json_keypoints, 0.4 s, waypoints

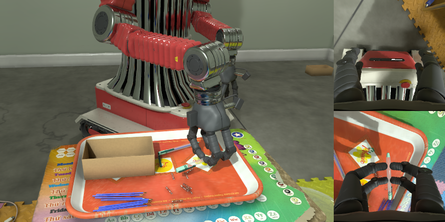R 501 -405 306, 12 3 -99, 90 -43 10, 3, tips 18 -11 130, 18 9 130, -18 9 130, -18 -11 130. L 326 -9 266, -1 0 -100, 0 -100 0, 126, tips 18 74 147, 18 -74 147, -18 -74 147, -18 74 147. Camera 757 -922 703, -54 72 -43, 79 61 1
{"right": {"points": [486.5, -408.8, 425.4, 490.7, -400.2, 305.2, 511.6, -410.2, 307.4], "thumb": [18.4, -10.7, 129.6], "index": [18.4, 8.5, 129.6], "middle": [-18.4, 8.6, 130.0], "ring": [-18.4, -10.7, 129.9]}, "left": {"points": [327.0, -9.0, 385.5, 326.1, -81.8, 265.4, 326.0, 64.3, 265.6], "thumb": [18.4, 74.0, 146.6], "index": [18.4, -74.1, 146.5], "middle": [-18.4, -74.1, 146.5], "ring": [-18.4, 74.1, 146.5]}}

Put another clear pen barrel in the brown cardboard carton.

{"right": {"points": [389.9, -478.2, 471.3, 413.2, -443.0, 358.5, 429.9, -454.3, 360.2], "thumb": [18.4, -7.4, 127.8], "index": [18.4, 3.2, 126.3], "middle": [-18.4, 2.2, 126.5], "ring": [-18.4, -4.2, 126.4]}, "left": {"points": [325.9, -8.7, 385.3, 325.9, -81.8, 265.3, 325.8, 64.3, 265.3]}}
